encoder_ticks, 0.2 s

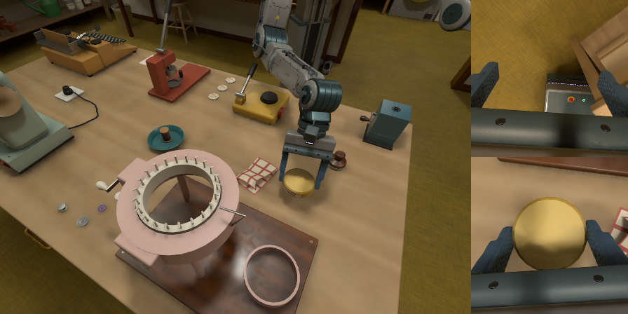R joints 22 16 77 2 -75 30, 678 -430 71, 39 -24 -89, -54 -84 -1, 78. L joints 44 0 63 0 -107 0, 724 239 173, 0 0 -100, 0 -100 0, 110. Torso joints 837. Camera 961 -674 551, -63 17 -76, 28 96 -1
2299,2228,2924,2069,1191,2386,78,2551,2048,2763,2047,830,2048,110,837

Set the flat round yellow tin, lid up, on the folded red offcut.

2222,2305,3004,2113,1162,2482,68,2551,2048,2763,2047,831,2048,110,837
